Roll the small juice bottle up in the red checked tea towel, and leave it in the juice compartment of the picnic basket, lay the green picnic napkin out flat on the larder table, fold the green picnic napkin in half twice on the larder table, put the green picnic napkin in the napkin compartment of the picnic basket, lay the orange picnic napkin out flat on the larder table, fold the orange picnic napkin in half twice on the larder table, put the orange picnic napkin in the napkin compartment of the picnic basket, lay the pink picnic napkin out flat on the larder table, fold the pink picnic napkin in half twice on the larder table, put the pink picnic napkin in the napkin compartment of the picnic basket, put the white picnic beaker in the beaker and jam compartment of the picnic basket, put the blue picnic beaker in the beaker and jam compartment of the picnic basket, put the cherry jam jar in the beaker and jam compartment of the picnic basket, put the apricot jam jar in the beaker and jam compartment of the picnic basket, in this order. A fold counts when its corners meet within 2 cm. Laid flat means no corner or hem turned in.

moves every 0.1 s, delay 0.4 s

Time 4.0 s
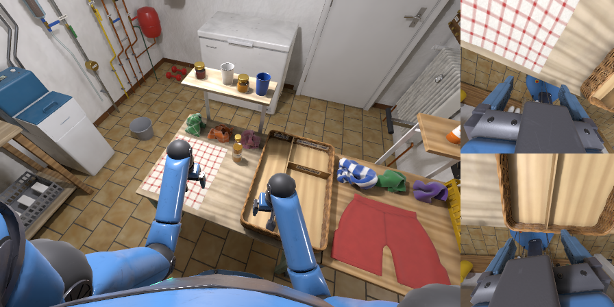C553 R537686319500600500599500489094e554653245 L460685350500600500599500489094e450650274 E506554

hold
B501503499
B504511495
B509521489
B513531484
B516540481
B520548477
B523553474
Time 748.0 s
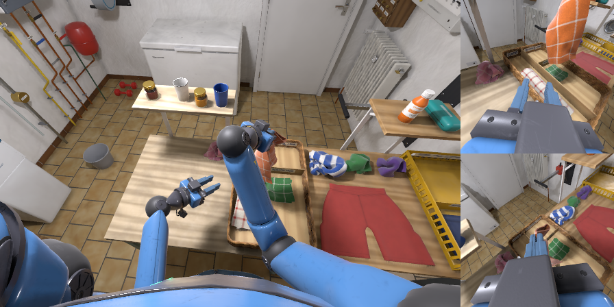C553 R534623364554558561575500434002e533643278 L486672347572537558563500422034e449650233 E506554

B500509500
B500518500
B500526500
B500534500
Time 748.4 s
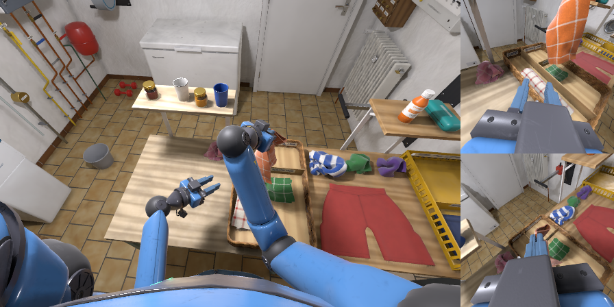C553 R534623364554558561575500434002e533643278 L486672347572537558563500422034e449650233 E506554

B501541500
B501546500
L499500500 B500549500
B500552500
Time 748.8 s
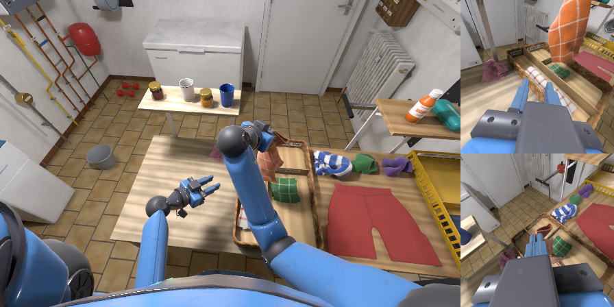C553 R534623364554558561575501434002e533643278 L486672347572537558563500422034e449650233 E506554

B501553500
B501552500
B500550500
B500547500
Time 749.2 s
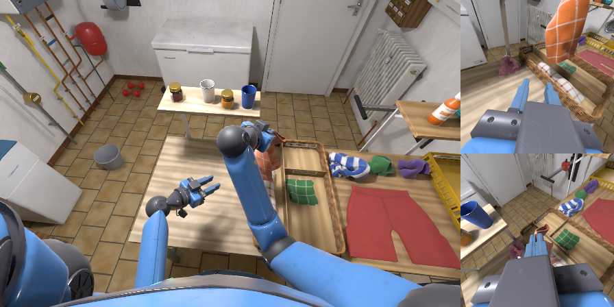C553 R534623364554558561575500434002e536643277 L486672346572537558563500422034e451650232 E506554

B500543500
B500537500
B500530500
B500521500
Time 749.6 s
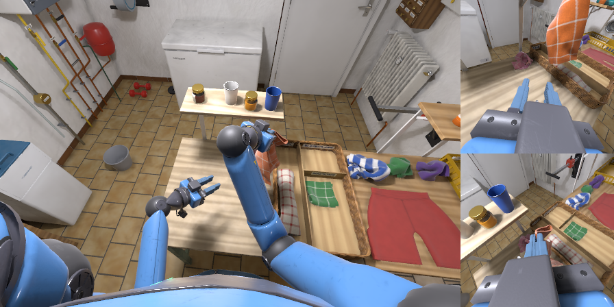C553 R534623364554558561575500434002e536643278 L487672346573537558563500422034e452650232 E506554

B500513500
hold
hold
hold
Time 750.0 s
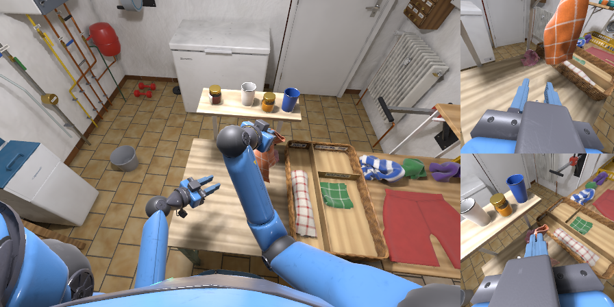C553 R535623364554558561575500433002e535643278 L487672347573537558563500422034e451650232 E506554

hold
hold
hold
hold
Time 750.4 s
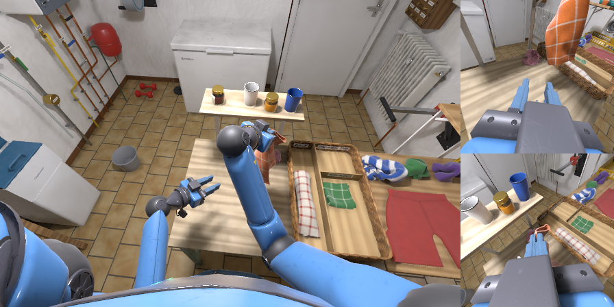C553 R534623364554558561575500434002e533643278 L486672347572537558563500422034e448650233 E506554

hold
hold
hold
hold
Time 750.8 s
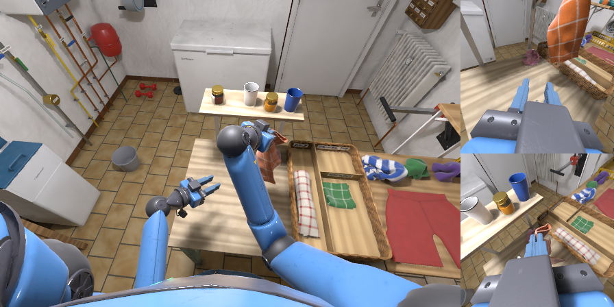C553 R534623364554558561575500434002e533643278 L486672347572537558563500422034e449650233 E506554

hold
hold
hold
hold
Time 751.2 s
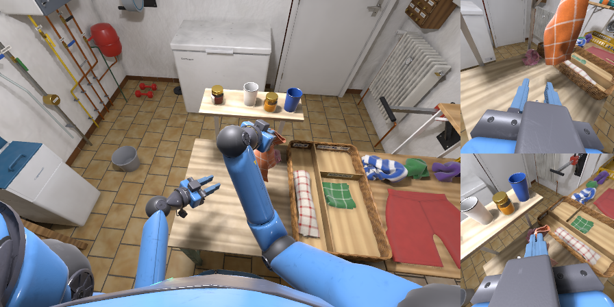C553 R534623364554558561575500434002e533643278 L486672347572537558563500422034e448650233 E506554

hold
hold
hold
hold
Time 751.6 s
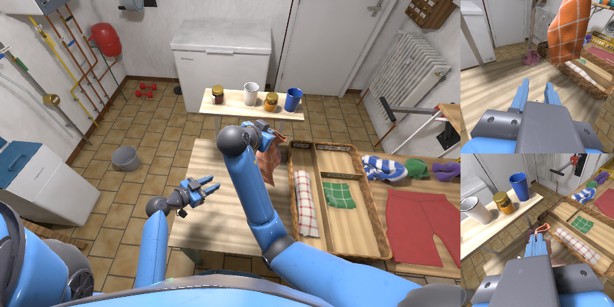C553 R534623364554558561575500434002e533643278 L486672347572537558563500422034e449650233 E506554

hold
hold
hold
hold
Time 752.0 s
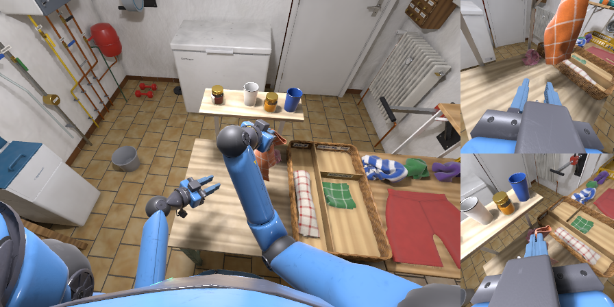C553 R534623364554558561575500434002e533643278 L486672347572537558563500422034e449650233 E506554

hold
hold
hold
hold
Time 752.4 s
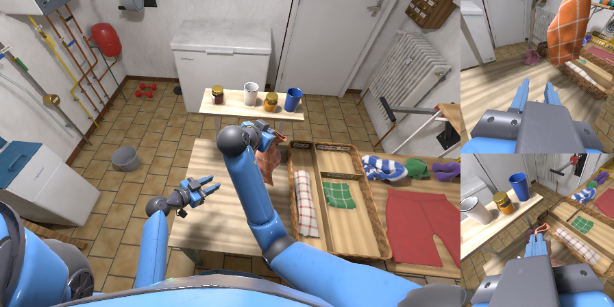C553 R534623364554558561575500434002e533643278 L486672347572537558563500422034e449650233 E506554

hold
hold
hold
hold
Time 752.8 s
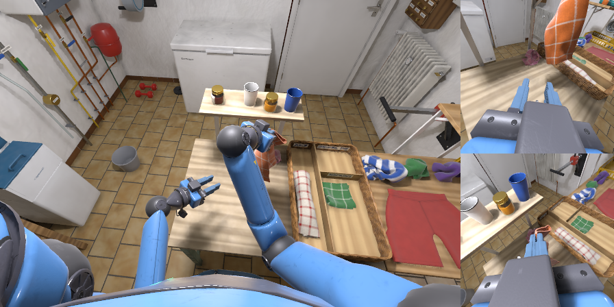C553 R534623364554558561575500434002e533643278 L486672347572537558563500422034e449650233 E506554

hold
hold
hold
hold
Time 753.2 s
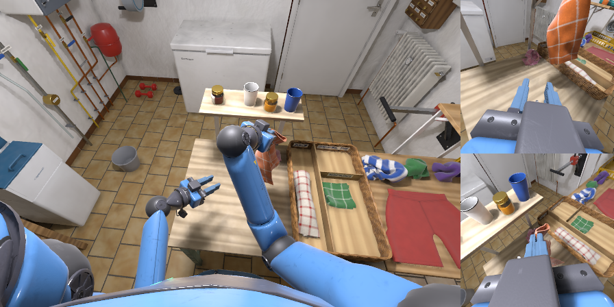C553 R534623364554558561575500434002e533643278 L486672347572537558563500422034e449650233 E506554

hold
hold
hold
hold
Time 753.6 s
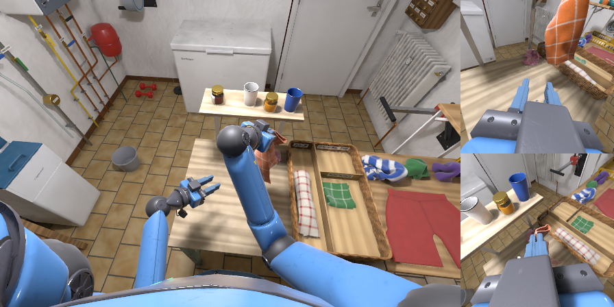C553 R534623364554558561575500434002e533643278 L486672347572537558563500422034e449650233 E506554

hold
hold
hold
hold
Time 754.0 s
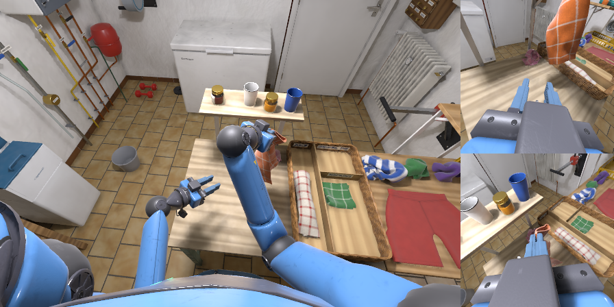C553 R534623364554558561575500434002e533643278 L486672347572537558563500422034e449650233 E506554

hold
hold
hold
hold
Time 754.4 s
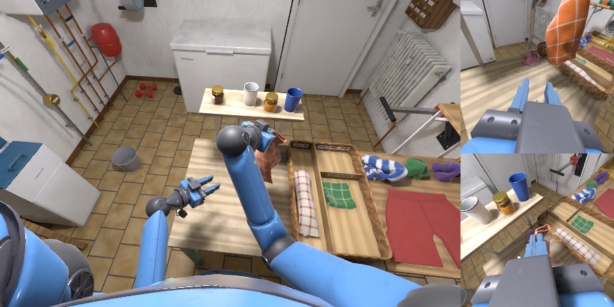C553 R534623364554558561575500434002e533643278 L486672347572537558563500422034e449650233 E506554

hold
hold
hold
hold
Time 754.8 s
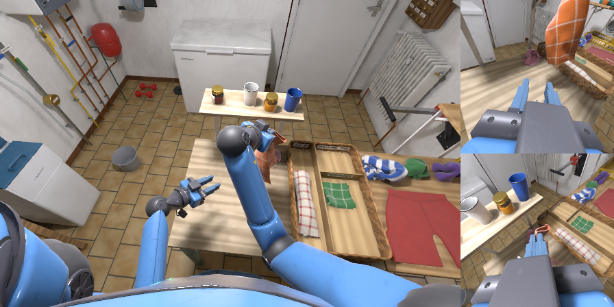C553 R534623364554558561575500434002e533643278 L486672347572537558563500422034e449650233 E506554

hold
hold
hold
hold
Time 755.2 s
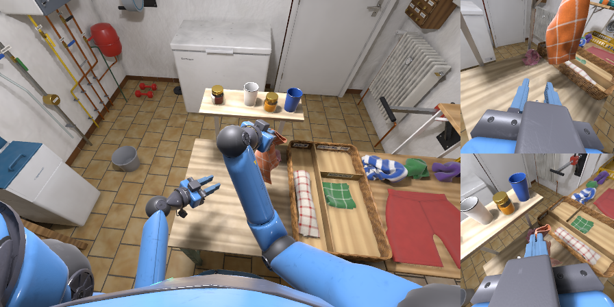C553 R534623364554558561575500434002e533643278 L486672347572537558563500422034e449650233 E506554

hold
hold
hold
hold
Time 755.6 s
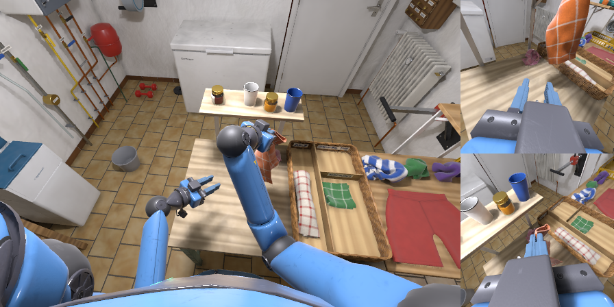C553 R534623364554558561575500434002e533643278 L486672347572537558563500422034e449650233 E506554

hold
hold
hold
hold
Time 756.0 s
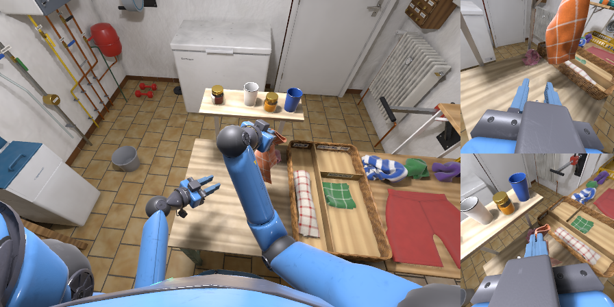C553 R534623364554558561575500434002e533643278 L486672347572537558563500422034e449650233 E506554

hold
hold
hold
hold
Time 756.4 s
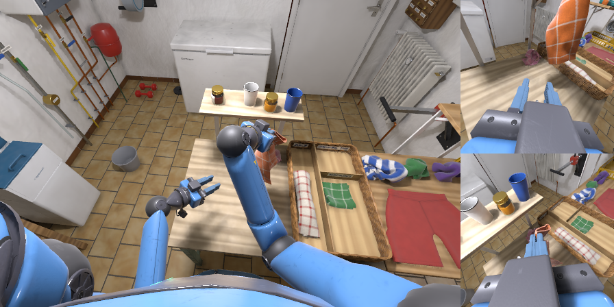C553 R534623364554558561575500434002e533643278 L486672347572537558563500422034e449650233 E506554

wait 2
R500500500500500501500
R499500500501501503500 L500500499
R499499500503502504500 L499500499500499500500
R499499501504503506500 L498499499500498500500
R498500501504504509500 L498499498501498499500
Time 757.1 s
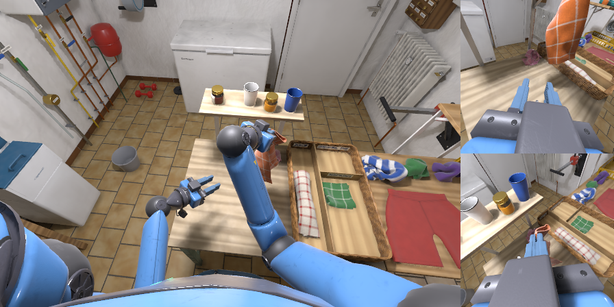C553 R534623364554558561575501434002e533643278 L486672347572537558563500422034e449650233 E506554

R497500501505505510500 L499500498501498499500
R497499501506505510500 L499500498500497500500
R497499501506505511500 L499499497500497500500
R497500501505504511500 L498500497501498499500
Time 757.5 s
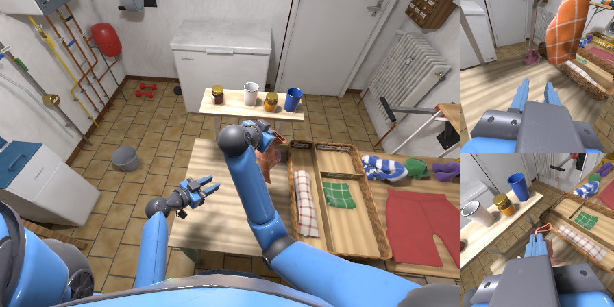C553 R534623365551560562572509431002e533643278 L486672346571537559564500423034e449650232 E506554

R497500501505504510500 L498500498501498499500
R497500502505504510500 L498499498501497500500
R497500502505505510500 L499499498501497500500
R497499501505505510500 L499500498
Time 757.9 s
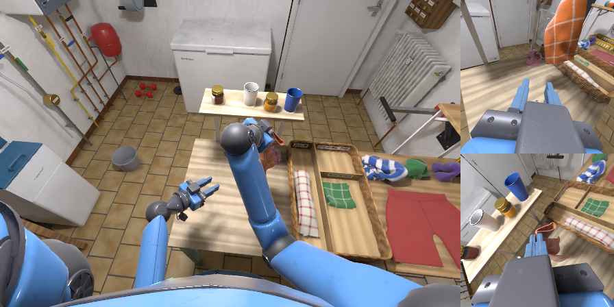C553 R532623365546562563563527427002e533642279 L485672345569536562567500426034e449649229 E506554

R497499501506504510500 L498500498500498499500
R496499502506504510500 L498500497500497499500
R497499502505505510500 L499500497500497500500
R497499501505504510500 L499500497501498500500
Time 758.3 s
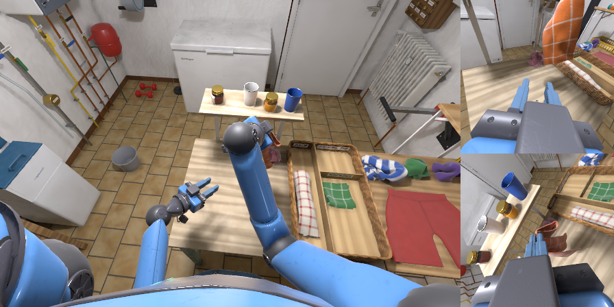C553 R531623366541564565553541426002e534642279 L484672344567535565570500428034e448648226 E506554

R498499501505504510500 L498500498501498499500
R498499501505505510500 L498500498500498499500
R497499502506505511500 L499500497500497500500
R497500502506505511500 L499500497501497500500
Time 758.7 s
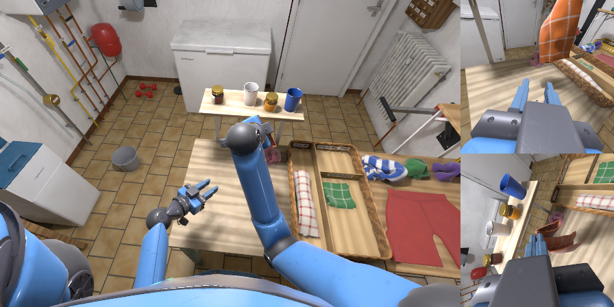C553 R529623367536564568540555427002e534643279 L484672343565534568572500431034e448647224 E506554

R498500501505504510500 L499499497501498500500
R498499501505504509500 L498499497501498499500
R497499501505505510500 L498500498501498499500
R496499502506505511500 L498501498500497500500
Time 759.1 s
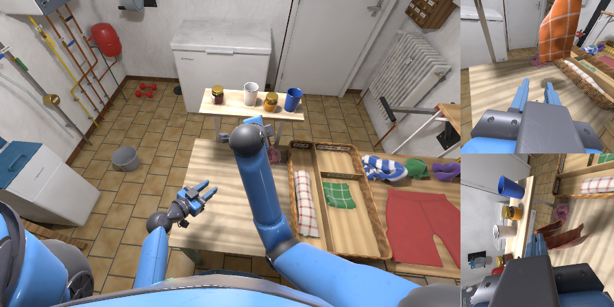C553 R528622368530563571525567430002e535643278 L483673342563533571575500434034e448646221 E506554

R497498502506504510500 L498500497500497500500
R497498501505504510500 L498500497501498499500
R497499501505504510500 L499500497501498499500
R498499501505504510500 L498500498500497500500
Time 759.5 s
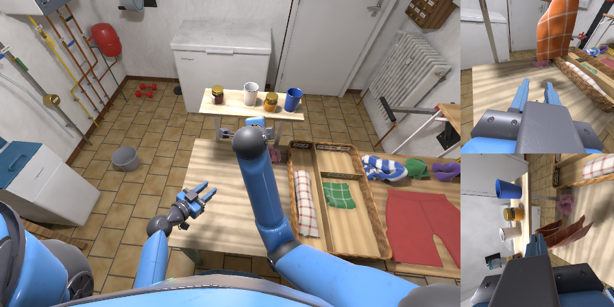C553 R527622369525561575507576435002e537644276 L482673341560532573577500437034e447645218 E506554

R498499501504504508500 L499500498500498500500
R498499501503503505500
hold
R500500500501500501500
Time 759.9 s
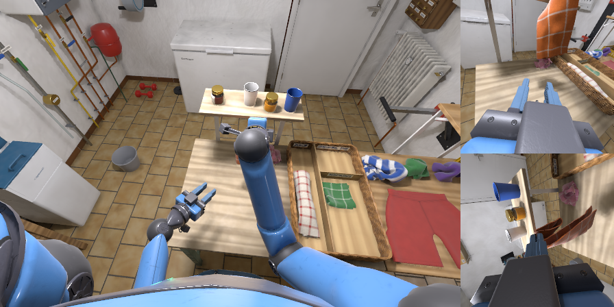C553 R525622369521559578493580441002e538645275 L481673340558531576579500439034e447644216 E506554

R500500500
hold
L499499500
hold
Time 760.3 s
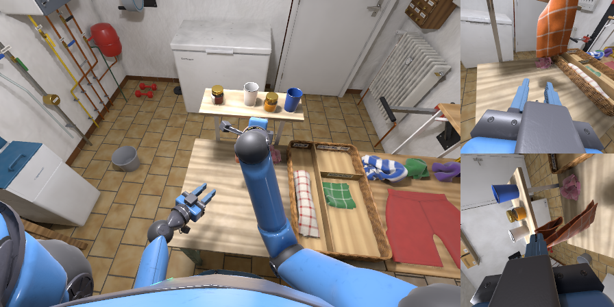C553 R525622369520558579486582444002e538645274 L481673339557531576580500440034e447644215 E506554

hold
hold
hold
hold
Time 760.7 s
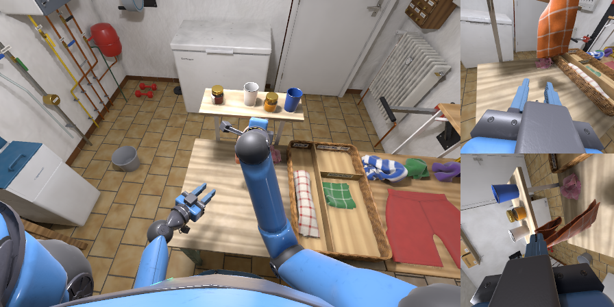C553 R525622370520557579486582444002e538646274 L481672340557531576580500440034e447644215 E506554

hold
hold
hold
hold
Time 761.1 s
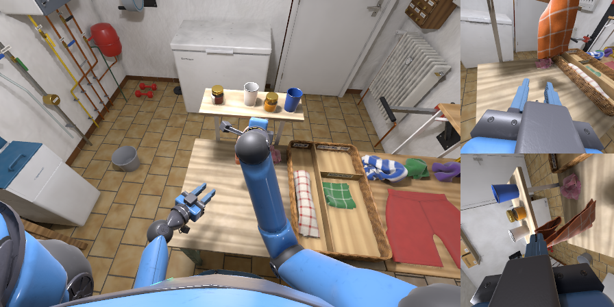C553 R525622369520557579486582444002e538646274 L481672340557531576580500440034e447644215 E506554

hold
hold
hold
hold
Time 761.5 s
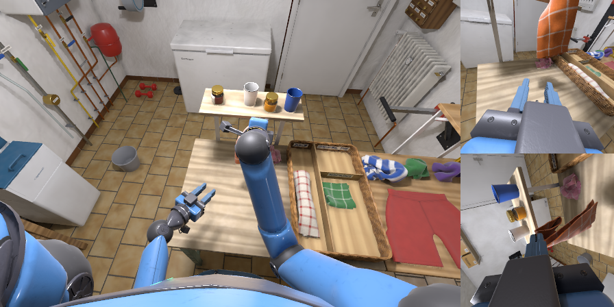C553 R525622370520557579486582444002e538646274 L481672340557531576580500440034e447644215 E506554

hold
L501500500500499500512
R499499500500501500500 L501501500
R497499500 L502503500498498501500
R495500500500502500500 L504505501496496502500
R494500501500503500500 L506508501495493502500
R492500502500504500500 L507509501494492502500
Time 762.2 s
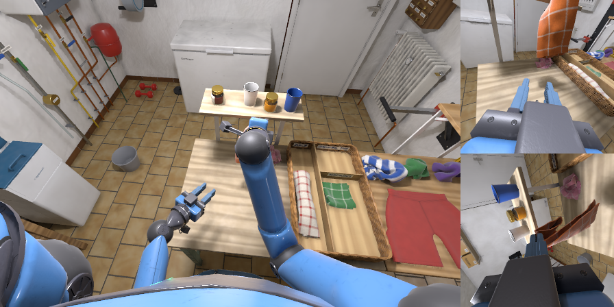C553 R525622369520557579486582444002e538646274 L481673340556531577581500441034e446644215 E506554

R491500502500504500500 L508509501494492503500
R491500502500504500500 L508509501494492503500
R491500503500504500500 L508509500493491503500
R490500503500504501500 L508510501492490503500
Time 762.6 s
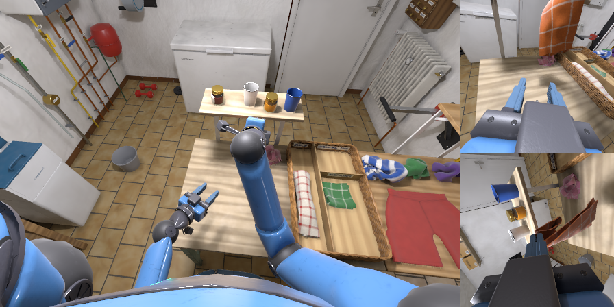C553 R523622370522557579484582445002e536645275 L483675340551536578584499446046e441644216 E506554

R489499502500504501500 L509511502493489503500
R488499502500504500500 L509510502493489504500
R489500502500505500500 L508509502494489503500
R490500502500505500500 L508507503497489502500
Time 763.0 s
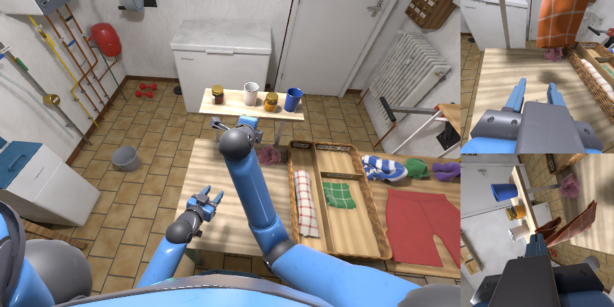C553 R519622371527558577481582446002e533643277 L487679340539546580590498457046e432644220 E506554

R489500501500504500500 L509504504499489501500
R489499501500504500500 L510502505501487500500
R489499501500505500500 L510501506502487500500
R489500502500505500500 L511500506503487500500
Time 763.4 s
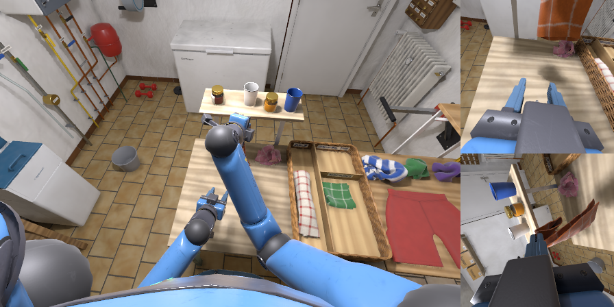C553 R513622372533558575476582448002e528640280 L491684341521556580597500474046e429648233 E506554

R489500503500504500500 L512499506503487500500
R489500502500504500500 L511499506503487500500
R490500502500504500500 L510499505504488500500
R490500502500504500500 L510499505504488501500
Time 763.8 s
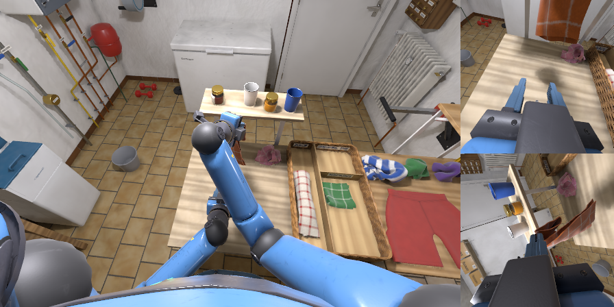C553 R509622373538558572473582449002e524638281 L495685343507555583600500491046e432650241 E506554

R490499501500504500500 L509497505504488501500
R492499501500504500500 L508495506505488501500
R493499502500503501500 L505493508506488502500
R494500501500503501500 L504491509506489503500
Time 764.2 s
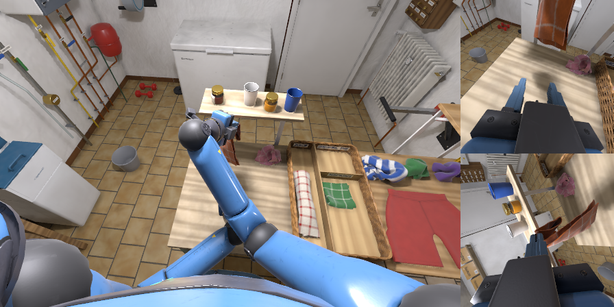C553 R504622374543558570470582451002e520635284 L500685345491550586599500511046e440652250 E506554

R495500501500502500500 L502489508506489503500
R495500501500502500500 L501487508507490503500
R495500501500502500500 L501487508507490504500
R495500501500502500500 L501488507507490504500
